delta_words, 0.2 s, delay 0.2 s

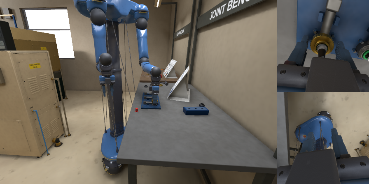R -198 276 794, 0 100 0, -94 0 -34, 38. L 129 375 932, 0 100 0, 3 0 100, 62. Base. Camera 424, 0 31 95, 100 0 0

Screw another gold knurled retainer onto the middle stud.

R right 0 L right 1 up 9 near 1 tipaway 0 close 1 B500500500
